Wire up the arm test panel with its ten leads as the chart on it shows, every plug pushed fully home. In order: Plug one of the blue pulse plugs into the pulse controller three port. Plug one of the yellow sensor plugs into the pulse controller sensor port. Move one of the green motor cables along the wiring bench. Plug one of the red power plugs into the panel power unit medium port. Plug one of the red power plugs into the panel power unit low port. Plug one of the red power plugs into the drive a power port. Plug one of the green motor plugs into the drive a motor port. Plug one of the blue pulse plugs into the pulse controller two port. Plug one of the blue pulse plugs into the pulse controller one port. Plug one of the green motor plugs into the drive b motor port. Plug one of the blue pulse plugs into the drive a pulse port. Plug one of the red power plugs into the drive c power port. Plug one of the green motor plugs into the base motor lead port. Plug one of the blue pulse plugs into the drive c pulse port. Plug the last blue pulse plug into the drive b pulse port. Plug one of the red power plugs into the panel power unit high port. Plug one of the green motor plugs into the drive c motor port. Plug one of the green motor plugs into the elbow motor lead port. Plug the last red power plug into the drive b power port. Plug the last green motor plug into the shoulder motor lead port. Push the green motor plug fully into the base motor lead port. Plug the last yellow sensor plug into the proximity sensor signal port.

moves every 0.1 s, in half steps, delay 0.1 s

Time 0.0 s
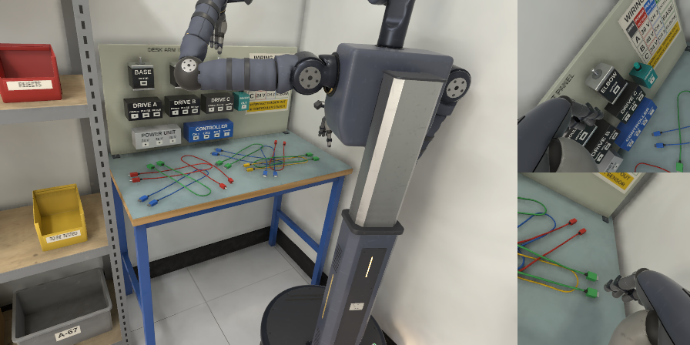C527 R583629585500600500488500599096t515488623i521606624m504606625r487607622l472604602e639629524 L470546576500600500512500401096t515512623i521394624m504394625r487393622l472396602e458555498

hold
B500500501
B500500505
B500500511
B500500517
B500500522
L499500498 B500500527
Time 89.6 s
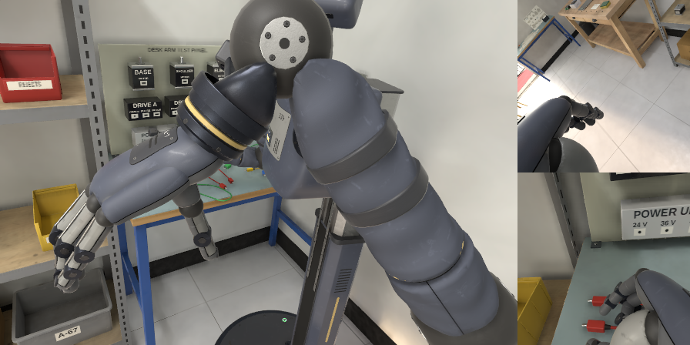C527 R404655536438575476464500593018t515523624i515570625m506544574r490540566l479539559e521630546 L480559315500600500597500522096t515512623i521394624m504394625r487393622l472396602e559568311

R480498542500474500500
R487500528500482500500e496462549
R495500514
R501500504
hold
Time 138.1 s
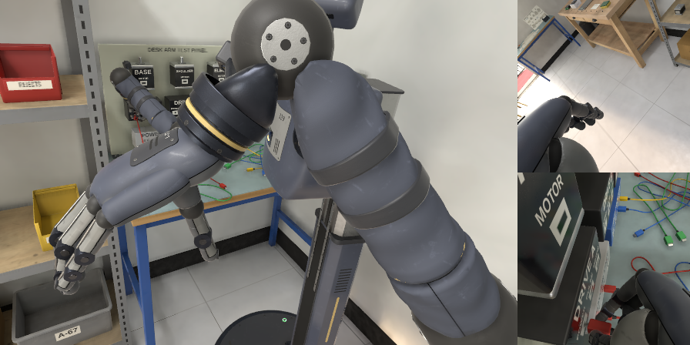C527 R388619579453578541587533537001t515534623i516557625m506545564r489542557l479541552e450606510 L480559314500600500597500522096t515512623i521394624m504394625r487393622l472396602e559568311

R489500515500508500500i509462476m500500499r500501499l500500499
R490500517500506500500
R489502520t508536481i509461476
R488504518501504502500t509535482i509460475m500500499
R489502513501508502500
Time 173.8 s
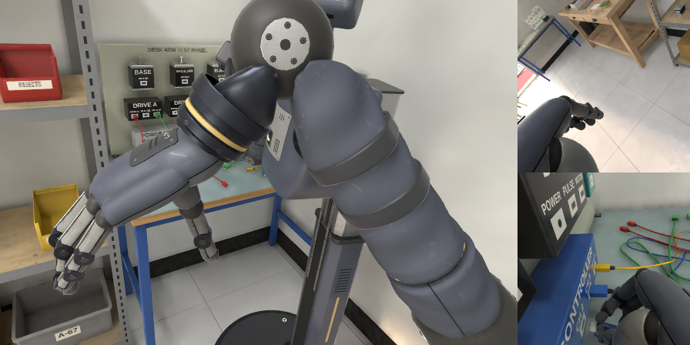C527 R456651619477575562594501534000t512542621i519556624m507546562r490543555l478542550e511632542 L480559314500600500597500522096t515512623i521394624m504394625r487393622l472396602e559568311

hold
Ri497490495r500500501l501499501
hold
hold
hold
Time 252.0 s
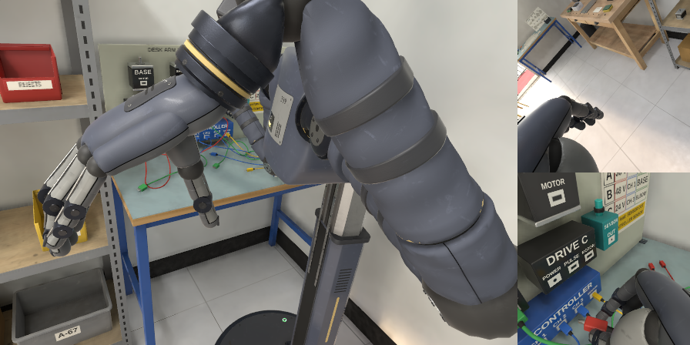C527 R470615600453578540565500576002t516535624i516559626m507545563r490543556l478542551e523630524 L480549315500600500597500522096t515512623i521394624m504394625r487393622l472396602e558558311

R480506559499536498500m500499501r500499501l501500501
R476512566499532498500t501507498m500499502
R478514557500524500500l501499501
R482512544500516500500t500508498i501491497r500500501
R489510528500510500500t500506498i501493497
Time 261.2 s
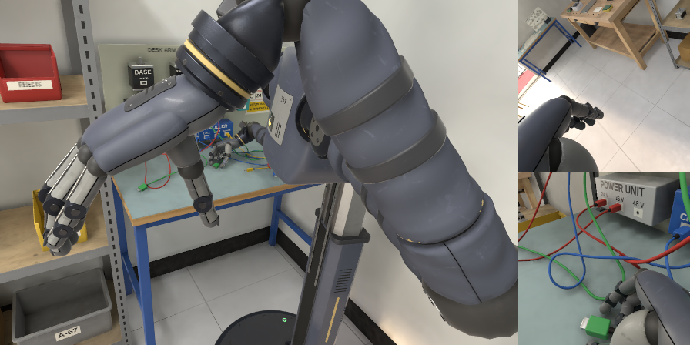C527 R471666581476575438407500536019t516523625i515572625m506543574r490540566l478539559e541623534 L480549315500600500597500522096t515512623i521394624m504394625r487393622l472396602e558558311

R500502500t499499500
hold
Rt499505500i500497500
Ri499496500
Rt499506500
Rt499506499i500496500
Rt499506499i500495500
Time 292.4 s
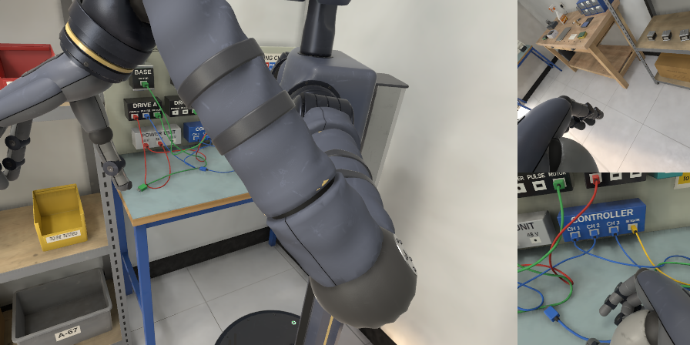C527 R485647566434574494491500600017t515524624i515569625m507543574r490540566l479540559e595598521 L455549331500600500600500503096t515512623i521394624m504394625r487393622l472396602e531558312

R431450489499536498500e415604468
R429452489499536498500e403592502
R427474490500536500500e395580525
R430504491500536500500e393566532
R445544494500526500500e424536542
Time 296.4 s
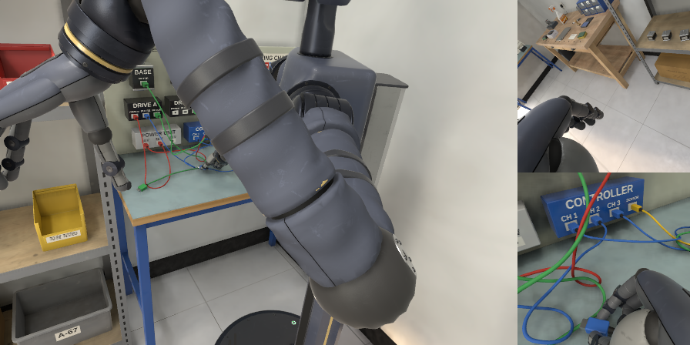C527 R459661570436575519528500596005t516532623i516561624m507544565r490541559l479541553e563622532 L454549331500600500600500503096t515512623i521394624m504394625r487393622l472396602e531558312

R499402496500510500500e484502510
R497394497500510500500t500504499i501496499e476506510
R500396500500512500500t500506499i501494499m500500499r499501499e466510511
R506398515499516498500t501507498i501493498l500501499e454512514
R512404530499522498500t501508498i501491498m500501498r500501498e447512520
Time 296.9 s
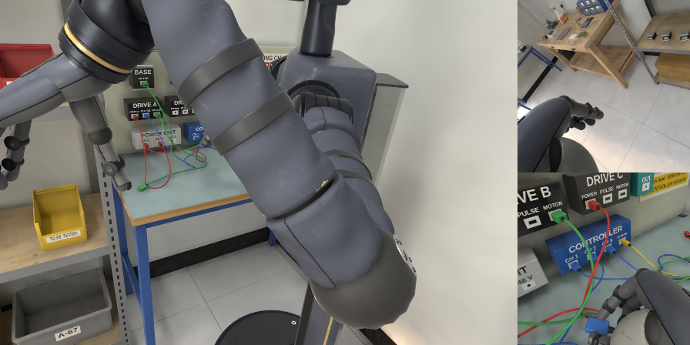C527 R460634571439575525538500592004t515533624i516561625m507544565r490542558l479541552e556623535 L454549331500600500600500503096t515512623i521394624m504394625r487393622l472396602e531558312

R527422549499528498500t501509497i501490497r500501498l500501499e454508520
R544444565499534496500t502510497i502489497e466502519
R553462575497538497500i502489496e474500519
R552472580497538497500t502512497i502488496e473500515
R550474582499538496500e458512496
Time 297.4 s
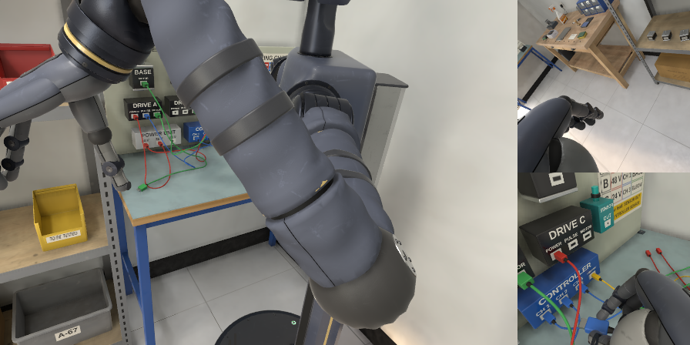C527 R471619588451577541564500577004t516533624i516560625m507545563r490543556l478542551e547624540 L455549331500600500600500503096t515512623i521394624m504394625r487393622l472396602e531558312

R544474584499536496500e437522479
R529484588498532499500e417522476
R511494590499528498500e406514481
R494508590499520498500e408506487
R482518583501514498500e431496504
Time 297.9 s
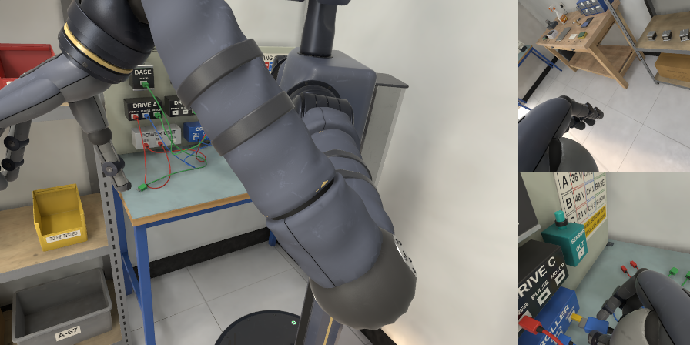C527 R478616612464579550582501557004t516533624i516560625m507545563r490543556l478542551e526628536 L454549330500600500600500503096t515512623i521394624m504394625r487393622l472396602e531558312

R480518567502510499500e457490519
R482512550502508499500
R488506532
R492502517502502499500t501510497i502490497m500500499
R494502508t501506498i501494498
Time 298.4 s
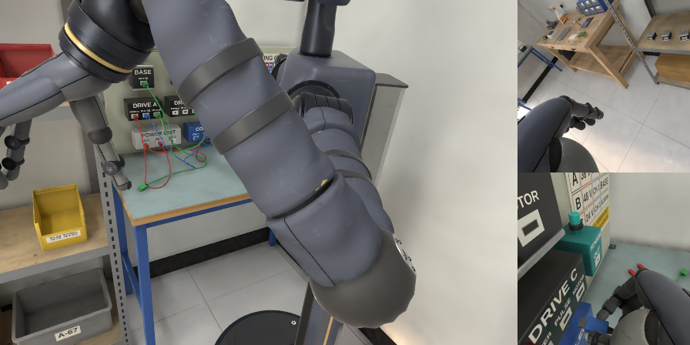C527 R474619624468579553585500552004t516533624i516560625m507545563r490543556l478542551e518626540 L454549331500600500600500503096t515512623i521394624m504394625r487393622l472396602e531558312

R495502505t500504499i500495499m499500501
R497502505500502500500r500500501l500499501
Rm500499502
hold
hold
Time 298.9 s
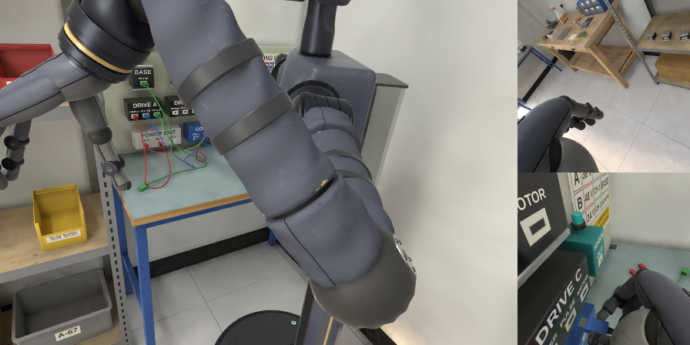C527 R473619625469579553586500551005t515532624i515561625m507544564r490543557l478541552e517625540 L454549331500600500600500503096t515512623i521394624m504394625r487393622l472396602e531558312

hold
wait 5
R497498503496504499500
R493494504493510496500
R491492504490512494500
R493494506491512496500e459486509
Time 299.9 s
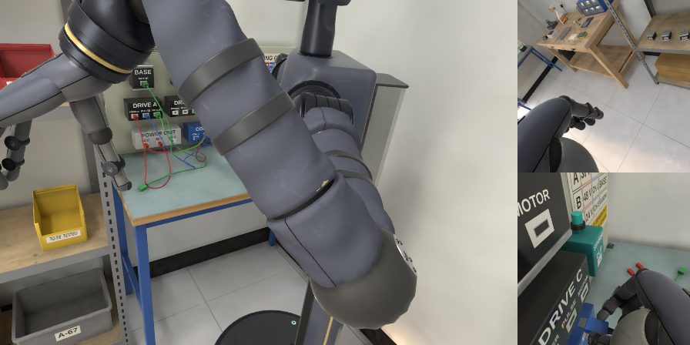C527 R472619625473581552588499547005t515532624i515561625m507544564r490543557l478541552e512623543 L455549331500600500600500503096t515512623i521394624m504394625r487393622l472396602e531558312

R494496510493508498500e463490499
R493500512e473492499
R493500512e486494502
R493500512
hold
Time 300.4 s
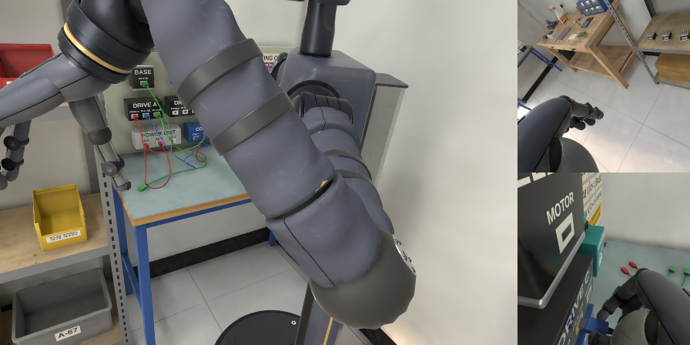C527 R471618628476584549590500543005t515533624i515561625m507544564r490543557l478541552e506621543 L454549330500600500600500503096t515512623i521394624m504394625r487393622l472396602e531558312

Rt503506498i501494498
hold
Rt503507498i501493498
Rt503508498i501491497m500501499r500500499l501501500
Rt503509498i502490497l501501499
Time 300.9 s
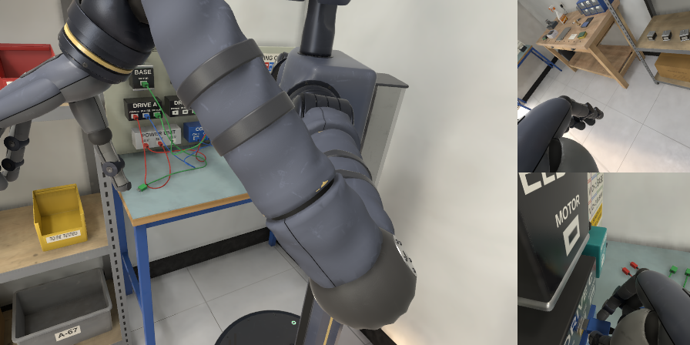C527 R470618628476584549590500543004t515533624i516561625m507544565r490543557l478541552e506621544 L454549330500600500600500503096t515512623i521394624m504394625r487393622l472396602e531558312

Rt503510497i502489496
R497502505500502500500t504521492i504479491m500500501
R494502508500506500500t506534484i507467483l500500501
R490502511502506499500t506537481i507464480m499500500
R489504513502506499500t507537481i507464479l500500499
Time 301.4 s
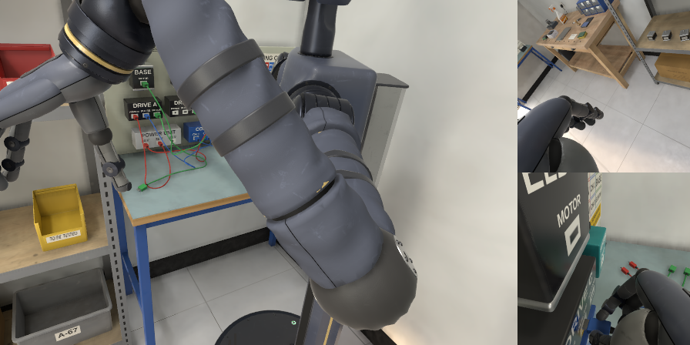C527 R470618629478584550591500541003t514534623i516560625m507545564r490543557l478542552e504620544 L455549330500600500600500503096t515512623i521394624m504394625r487393622l472396602e531558312

R488504516m500500499l500500499
R488504518m500500499
R488506518501500502500t510535482i508463479
R488506518
R489506515500500500500
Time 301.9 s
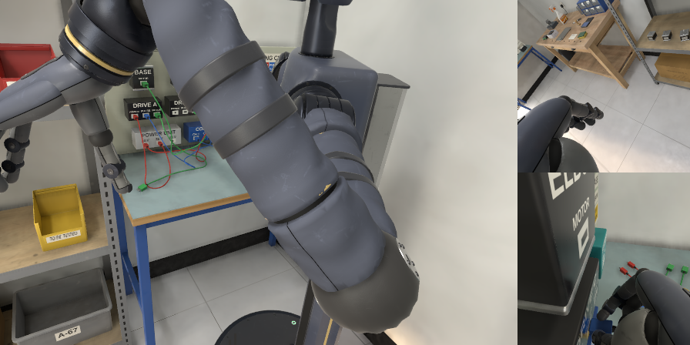C527 R469618631479583551593500538002t512536623i516560625m506545563r490543556l478542551e502619545 L455549330499600500600501503096t515512623i521394624m504394625r487393622l472396602e531558312

Rt508536481i508464479r500501499
hold
hold
hold
R491506513
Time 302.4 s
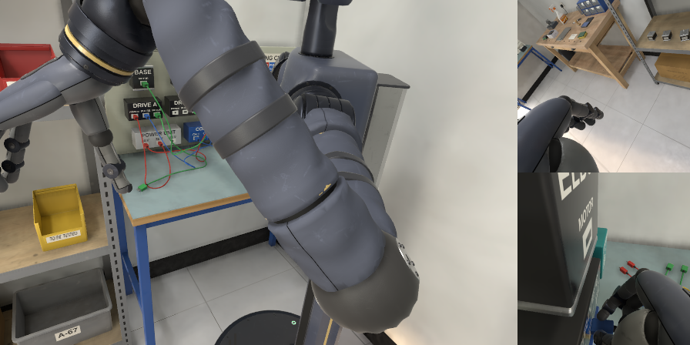C527 R469618631480584551593500537001t510536622i516561625m506545563r490543556l478542551e502619545 L455549330499600500600501503096t515512623i521394624m504394625r487393622l472396602e531558312

Rt510534484i508465481
R493506506t505517494i503482493
R499506496t500499500i500500501
R500506494t500498500i500501500
Rt499497500i500502500
R508492483500494500500t499497500i500502499e500508485
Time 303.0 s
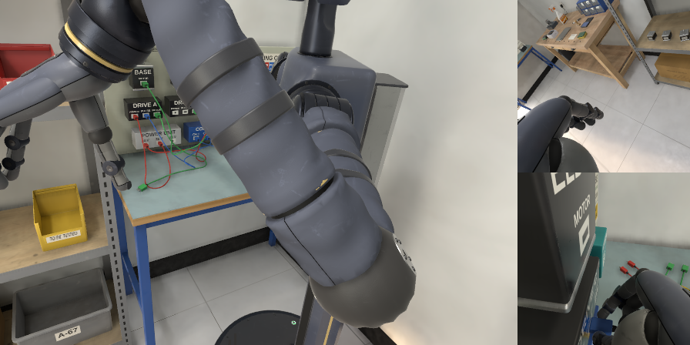C527 R469619630479583551593500538005t511534623i515564625m506545563r490543556l478542551e503620544 L454549331500600500600500503096t515512623i521394624m504394625r487393622l472396602e531558312

R520474464500486500500t501492500i500506499m500499503r500498502l500499502e499518463
R529460453500480500500t503492501i500507500m500498504r500499504l500499503e491520449
R531456453500478500500t504494501i500504500m500499507r500498507l501498506e484516446
R522470465500484500500t503497501i500500501m500499507l501499504e484510461
R509488485m500500506r500500504l500500503
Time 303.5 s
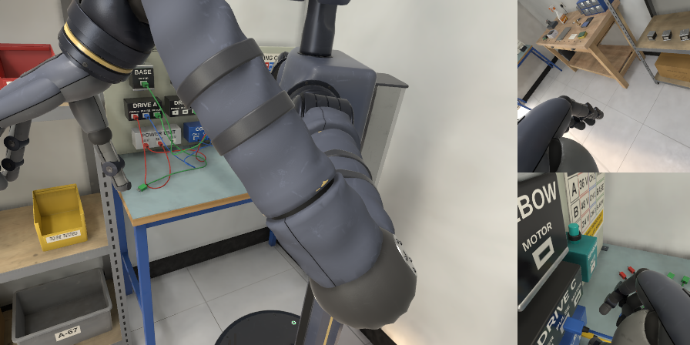C527 R475610619471583547585500552016t514525624i515570625m506543570r490541562l478540556e500624533 L455549330500600500600500503096t515512623i521394624m504394625r487393622l472396602e531558312

Rm500500502r500500502l500500502
Rm500501502r500500502
Rt501500500
Rr500499501l501500501
Rm500500501r500499501e495498495
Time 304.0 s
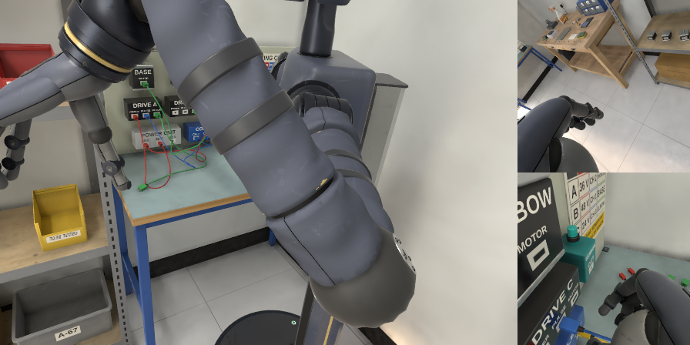C527 R475610619471583547585500552016t515525624i515569626m506543573r490541565l478540558e500624533 L454549331500600500600500503096t515512623i521394624m504394625r487393622l472396602e531558312

Rr500499501e471494476
Rl500499501e446488460
Re437484454
Re437478454
Re437472456
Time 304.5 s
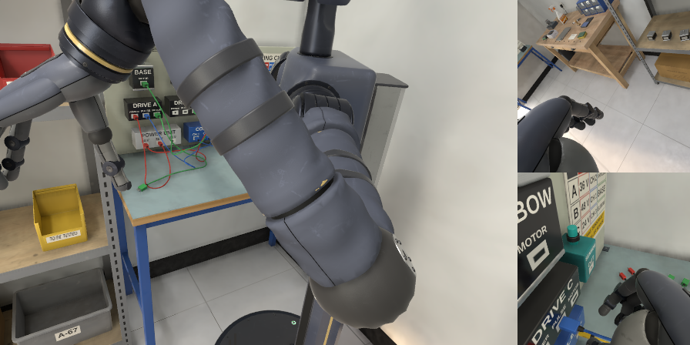C527 R475610619471584547585500552016t515525624i515569626m506543574r490540566l479539560e487620523 L454549331500600500600500503096t515512623i521394624m504394625r487393622l472396602e531558312

Re452474467
hold
hold
hold
R502500501 B499500501
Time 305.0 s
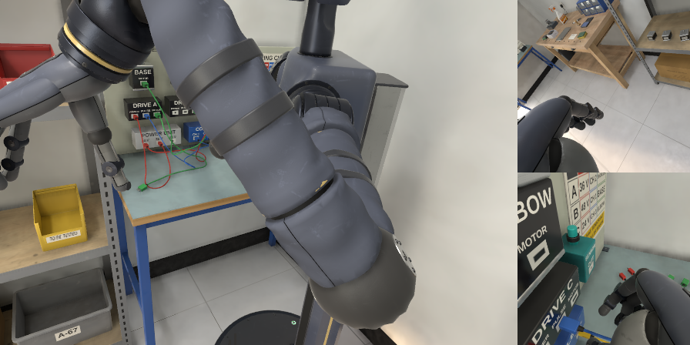C527 R475610619471583547585500552016t515525624i515569626m506543574r490540566l479539560e481617519 L454549331500600500600500503096t515512623i521394624m504394625r487393622l472396602e531558312

R501500502500502500500 L501500498 B497500503
R499498504 L507500494500498500500 B495500506
R495498505500502500500 L513498493 B492500510
R495500505500502500500 L514498492500498500500 B490500513
R498500507500504500500 L514498492500498500500 B488500515
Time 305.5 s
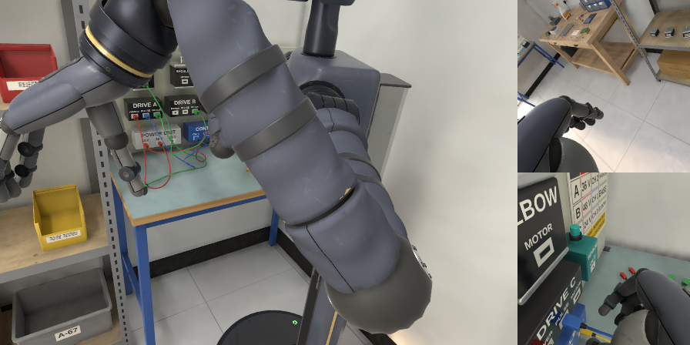C527 R473610619471584547585500553016t515525624i515569626m506543574r490540566l479539560e482616518 L463549327500600500600500507096t515512623i521394624m504394625r487393622l472396602e538560312

R500500508500504500500 L511500493500498500500 B486500516
R503500512500506500500 L507500496500498500500 B485500517
R506500515500506500500 L507500496 B485500518
R508500516500506500500 B485500518
R510500516500506500500 L502500499 B486500517
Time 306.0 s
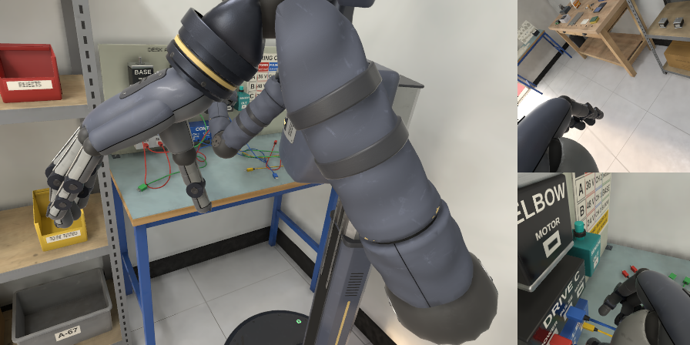C527 R471610617470584546584500554016t515525624i515569626m506543574r490540566l479539560e485615517 L481549321500600500599500514096t515512623i521394624m504394625r487393622l472396602e554562312

R512500515500506500500 B487500515
R512500515500506500500 L497500503 B488500514
R514500515500506500500 L493500504 B490500512
R516500514500506500500 L491500504 B493500509
R516500512500506500500 L487500505500502500500 B495500505
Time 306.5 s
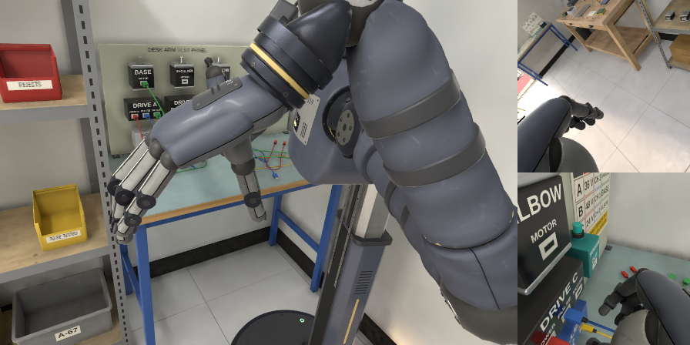C527 R473610618471583546584500554016t515525624i515569626m506543574r490540566l479539560e487614517 L492549319499600500598500519096t515512623i521394624m504394625r487393622l472396602e567561313

R515500511 L484500508500504500500
R515500509500502500500 L486500508
R510500508500502500500 L489500507500502500500
R508500506500502500500 L493500504
hold
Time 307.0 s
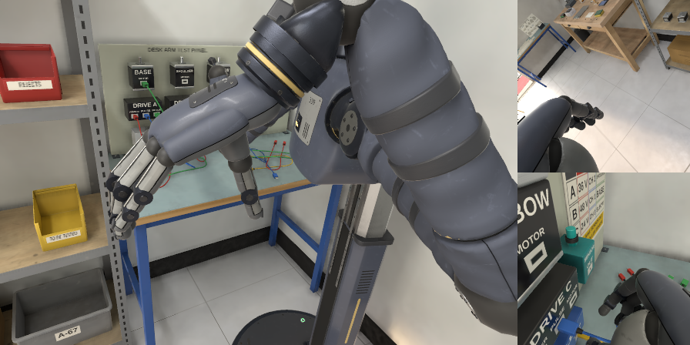C527 R476610620472583547586500552016t515525624i515569626m506543574r490540566l479539560e488614519 L490549320500600500599500517096t515512623i521394624m504394625r487393622l472396602e568558313

R502500499
hold
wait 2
L500502500
R500498500e497504503 L500508500e500508500
Re492510508 L500518500e500518500
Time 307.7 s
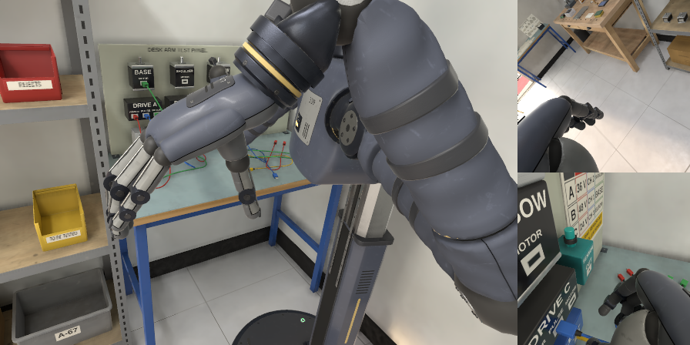C527 R476610620472583547586500552016t515525624i515569626m506543574r490540566l479539560e488615519 L490549320500600500599500517096t515512623i521394624m504394625r487393622l472396602e568559313

Re488516511 L500526500e500526500
Re487520514 L500530500e500530500
Re487520514 L500532500e500532500
Re487520514 L500532500e500532500
Re488516511 L500530500e500530500
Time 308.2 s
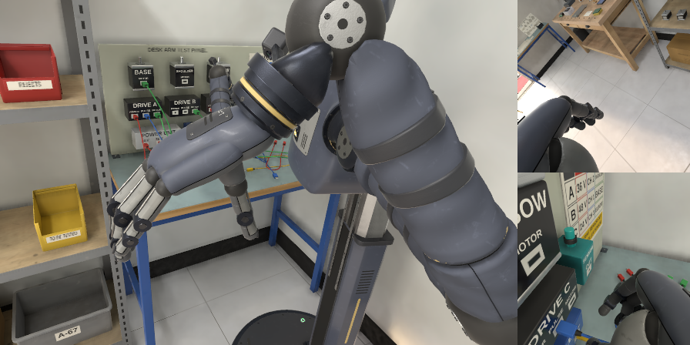C527 R476610620472584547586500551016t515525624i515569626m506543574r490540566l479539560e484620522 L490557320500600500599500517096t515512623i521394624m504394625r487393622l472396602e568567313

R501502502e492514508 L500524500e500524500
R500502500e495508505 L500514500
hold
hold
R515506486500490500500
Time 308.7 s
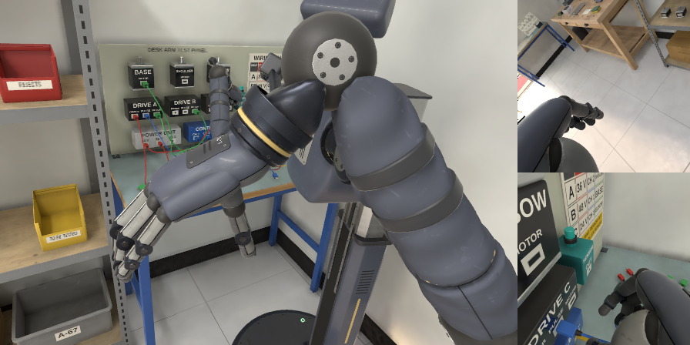C527 R476610620472583547586500551016t515525624i515569626m506543574r490540566l479539560e483622524 L490561320500600500599500517096t515512623i521394624m504394625r487393622l472396602e568570313

R530512472500480500500
R537516461501470502500
R539520461502464501500 L502500499
R537520468502462501500
R535520474501462502500
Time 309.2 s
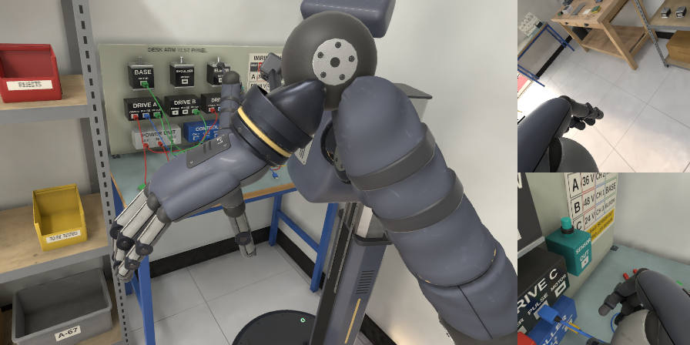C527 R484614611460583540571500571016t515525624i515569626m506543574r490540566l479539560e492631516 L490562320500600500599500517096t515512623i521394624m504394625r487393622l472396602e568570313

R532522481501462502500e548530496
R531524484501462502500
R531522484501462502500
R531518484501462502500
R529516484501462502500
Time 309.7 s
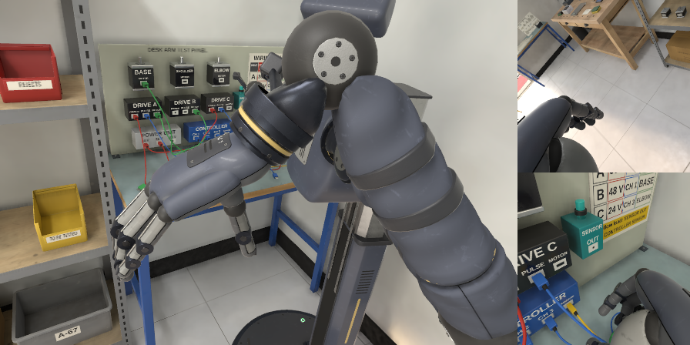C527 R492619606447582524541500591016t515525624i515569626m506543574r490540566l479539560e504638515 L490561320500600500599500517096t515512623i521394624m504394625r487393622l472396602e568570313

R529516486501462502500
R529520486501462502500
R529522486501462502500
R529522486501462502500
R527522485499460502500
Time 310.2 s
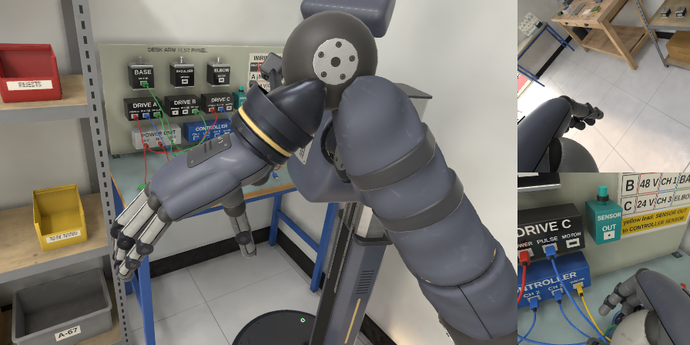C527 R500624601441581504507500600016t515525624i515569626m506543574r490540566l479539560e516641519 L490561320500600500599500517096t515512623i521394624m504394625r487393622l472396602e568570313

R527520485499460502500
R527520485499462502500
R527520485499462502500
R525520485501462502500
R525520485501462502500e565504512
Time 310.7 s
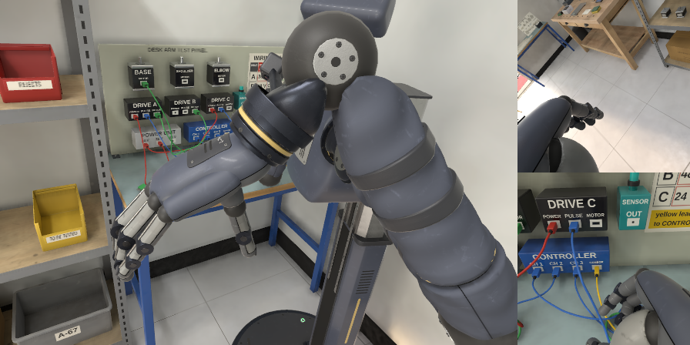C527 R507630596442580482471500596016t515525624i515569626m506543574r490540566l479539560e527643524 L490561320500600500599500517096t515512623i521394624m504394625r487393622l472396602e568570313

R523522486499462502500e589504508
R525522485499462502500e599500505
R525522485499462502500e597494506
R525522485499462502500e595488506
R525522483498462501500e591482509
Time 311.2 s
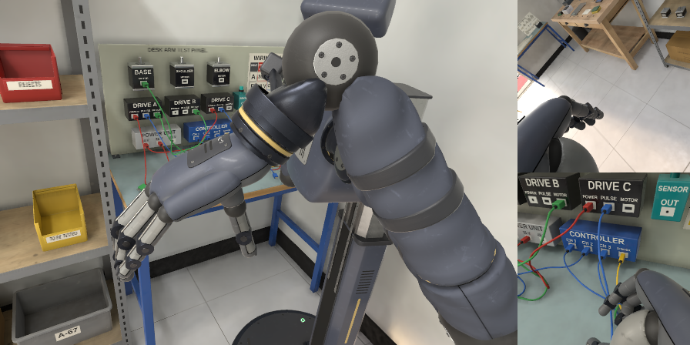C527 R514636591451579462439500579016t515525624i515569626m506543574r490540566l479539560e553642526 L490561320500600500599500517096t515512623i521394624m504394625r487393622l472396602e568570313

R525520483498462501500e587476510
R525518483499462502500e582470512
R524518481499462502500e576466513
R524518481498462501500e570462517
R522520482496462501500e566458522
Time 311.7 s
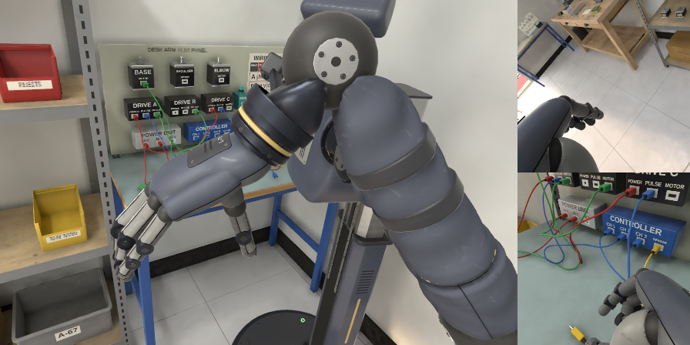C527 R522641585467578446414500552016t515525624i515569626m506543574r490540566l479539560e574634530 L490561320500600500599500517096t515512623i521394624m504394625r487393622l472396602e568570313

R522520482496462501500e560456524
R523520484498464501500e552454526
R523520484498462501500e547452529
R522522482499462502500e542452533
R522522482498462501500e533454533
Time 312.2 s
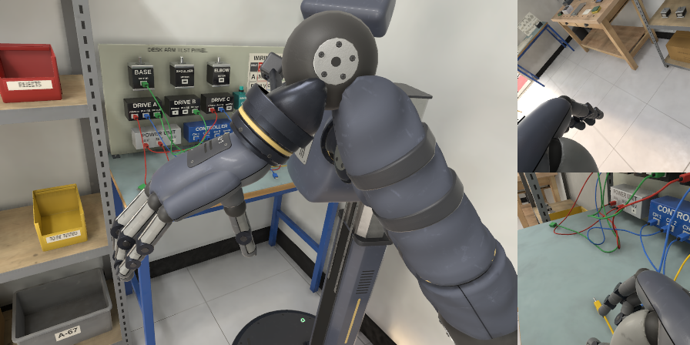C527 R529646580489576436402500518016t515525624i515569626m506543574r490540566l479539560e588621538 L490562320500600500599500517096t515512623i521394624m504394625r487393622l472396602e568571313

R522520482498462501500e514466531
R522520482498462501500e501480527
R523520484498464501500e503480526
R525518483498466499500e509472527
R521514484499470498500e506478521
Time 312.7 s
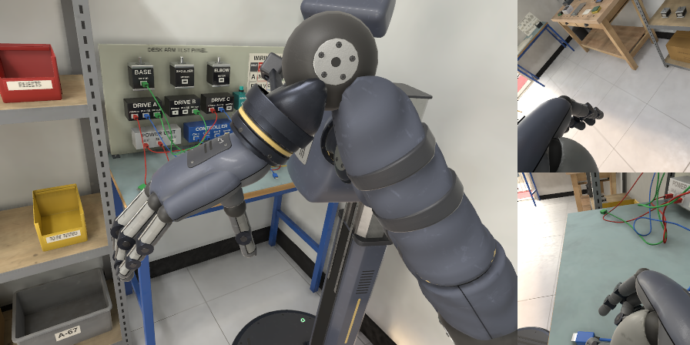C527 R536652575511575434401500483016t515525624i515569626m506543574r490540566l479539560e591613546 L490562320500600500599500517096t515512623i521394624m504394625r487393622l472396602e568570313

R513512488500478500500
R505506495500488500500
hold
R500500500
hold
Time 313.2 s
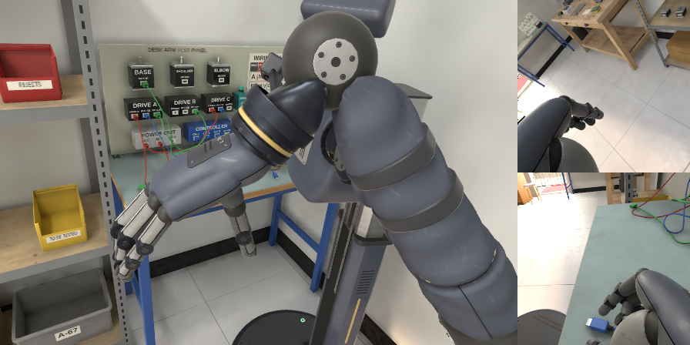C527 R538654573520575437405500470016t515525624i515569626m506543574r490540566l479539560e590612547 L490561320500600500599500517096t515512623i521394624m504394625r487393622l472396602e568570313

R499502498
R492516492500504500500
R483530484500506500500
R480540480500506500500
R483546484500506500500
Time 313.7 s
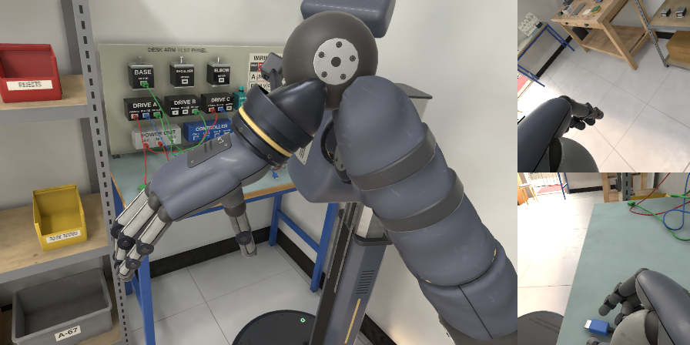C527 R536660570518574436404500473016t515525624i515569626m506543574r490540566l479539560e590615545 L490561320500600500599500517096t515512623i521394624m504394625r487393622l472396602e568570313

R489540488
R494530493
R498514499
R500504500
hold
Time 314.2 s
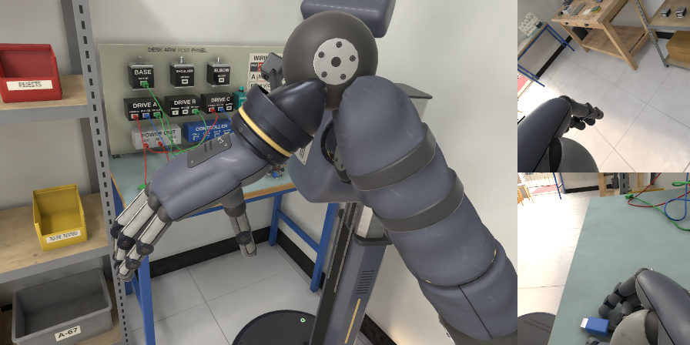C527 R534666569517574435403500475016t516525624i516569626m506543574r490540566l479539560e588618543 L490562320500600500599500517096t515512623i521394624m504394625r487393622l472396602e568570313

hold
Rt499503501i499495500
Ri499494500
Rt499505500
Rt499507499i500492499
Rt499507499i501492499
Ri501492500
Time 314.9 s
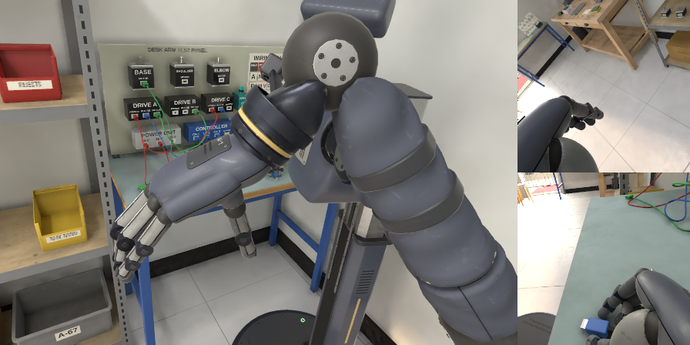C527 R534666569517575436403500475008t516530624i515563626m506543574r490540566l479539560e588618543 L490562320500600500599500517096t515512623i521394624m504394625r487393622l472396602e568571313

Rt499501500i500496500
Rt500504499i501495498
Rt500509497i501490496m500500497r500500498l501501498
Rt501514496i502487495r500500497
Rm500500497l501500497
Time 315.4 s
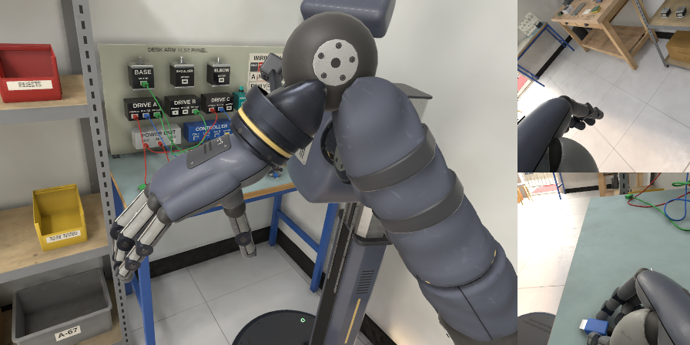C527 R534666569517575436403500475005t516532624i516559625m506543573r490540565l479539559e588618543 L490562320500600500599500517096t515512623i521394624m504394625r487393622l472396602e568570313

R500502500t500514496i502487496m500500497r500500497l500500497
Rm500500497r500500497
R500498500500502500500t500513496m500500497r500500497l500500498
R499476498500508500500i502487495m500500497r500500497l500501498
R498452499500514500500t501512497i502489496m500500497l501501498
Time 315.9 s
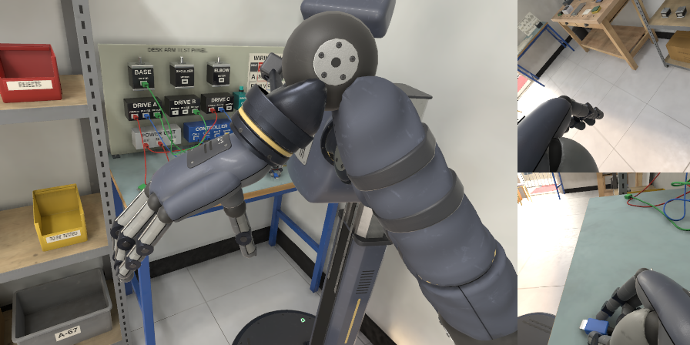C527 R534664568515574435403500477004t515532624i516559626m507544568r490540560l479540554e589617542 L490561320500600500599500517096t515512623i521394624m504394625r487393622l472396602e568570313

R485438500500524500500t500507498i501493498m500500497r500501497l500501498
R471438499500534500500t500506498i501495498m500500497r500501499
R455452501500536500500t501507498i501494498m500501498r499502499l500501499
R445470504500538500500t501509498i501492498
R439480503500538500500t501506498i501494498
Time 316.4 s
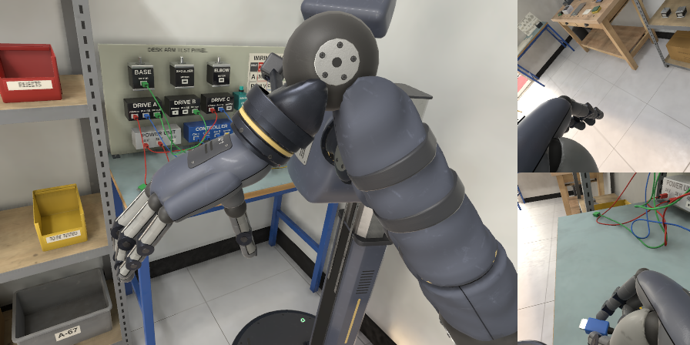C527 R524651569496575434400501506005t516532624i516560626m507545564r490541558l479541552e593618536 L490561320500600500599500517096t515512623i521394624m504394625r487393622l472396602e568570313

R440482501500538500500t500507498i501493498m500500501
R442480499501538502500t500506499
R442480499501540502500l500500501
R442480499500540500500t501507498
R440480499502538499500i501494498
